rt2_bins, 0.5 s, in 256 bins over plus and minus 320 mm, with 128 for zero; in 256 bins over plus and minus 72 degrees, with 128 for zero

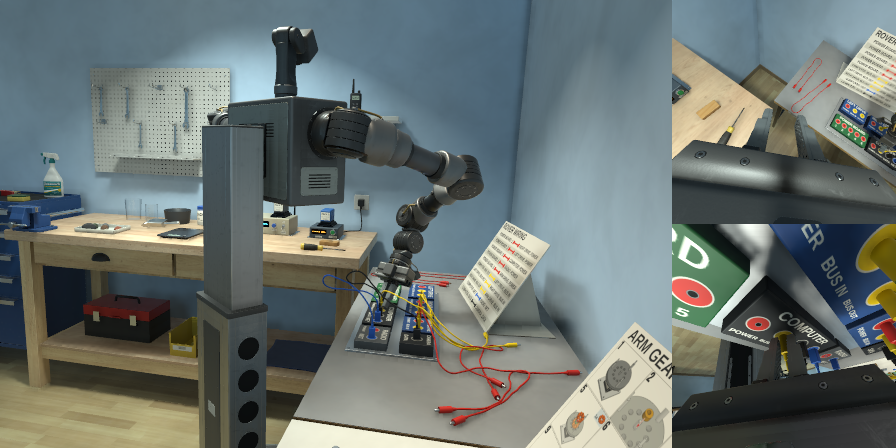R 291 -180 49, -56 -10 -82, 18 -98 0, 10. L 474 366 426, 64 -29 -71, -42 -91 0, 32. Base. Camera -670 -1163 513, 61 78 -16, 79 -61 3

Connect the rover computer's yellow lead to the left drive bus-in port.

0 129 129 129 128 128 128 187 128 128 128 128 128 128 180 128 128 128
